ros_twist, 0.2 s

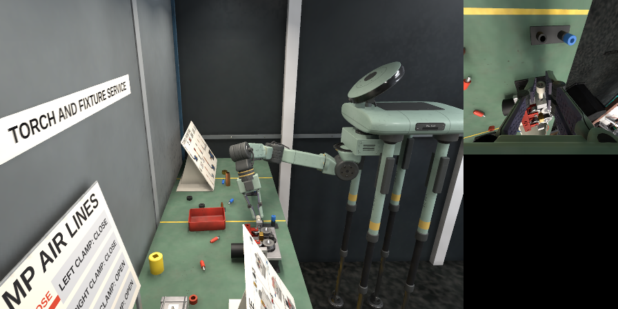R 688 360 97, -25 32 -91, -96 -1 26, 17. Base. Camera 784 1392 730, 0 -94 -35, -100 0 -1

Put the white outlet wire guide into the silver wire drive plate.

twist: {linear: {x: 0.000, y: 0.027, z: -0.001}, angular: {x: 0.00, y: 0.00, z: 0.00}}
gripper: {position: 0.009}
cmd_vel: {linear: {x: 0.000, y: 0.000}, angular: {z: 0.00}}
